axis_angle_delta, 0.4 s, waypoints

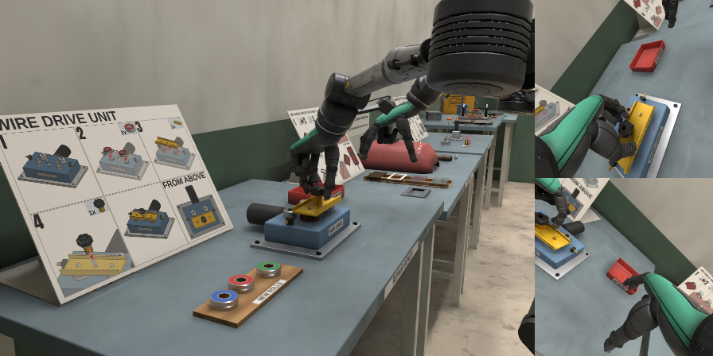R 492 -65 138, 0 0 -100, 98 22 0, 96, tips 15 -12 123, 24 105 124, 6 106 125, -10 40 67, -21 39 60. L 522 214 103, 0 1 -100, -89 45 1, 45, tips 15 -17 124, 24 -77 126, 6 -77 126, -10 -41 65, -22 -39 59. Base. Camera 57 1016 319, 58 -79 -20, -80 -59 0

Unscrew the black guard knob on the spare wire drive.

right position: 0.0 0.0 0.0; rotation: -0.29 -0.05 -0.96 0.2; thumb: 0.0 0.0 0.0; index: -0.1 0.0 0.0; ring: 0.0 -0.1 0.0; little: 0.1 0.0 0.1
left position: 0.2 0.0 0.0; rotation: -0.01 0.01 -1.00 40.4; thumb: 0.0 0.0 0.0; index: 0.0 -0.1 0.0; middle: 0.0 0.0 0.0; ring: 0.0 0.0 0.1; little: 0.0 0.0 0.0
base: 0.0 0.0 0.0
